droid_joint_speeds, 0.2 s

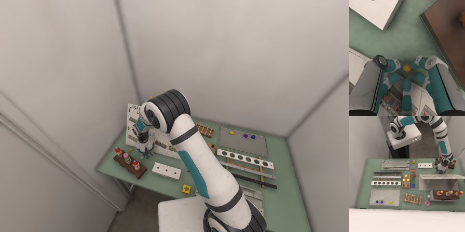R joints -32 48 99 0 33 -16, 524 288 35, 0 0 -100, 68 73 0, 32, tips 0 -24 147, 23 -7 146, 14 20 147, -14 19 146, -23 -7 146. Torso joints 780. Base. Camera 23 178 877, 69 -10 -72, -14 -99 0

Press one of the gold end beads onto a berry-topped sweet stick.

[0.00, 0.01, -0.01, 0.00, 0.00, 0.00, 0.80, 0.000, 0.011, -0.001, -0.006, 0.003, 0.000, -0.005, -0.008, 0.000, 0.006, -0.006, 0.000, 0.000, 0.000, 0.000, 0.000, 0.000, 0.000, 0.00]
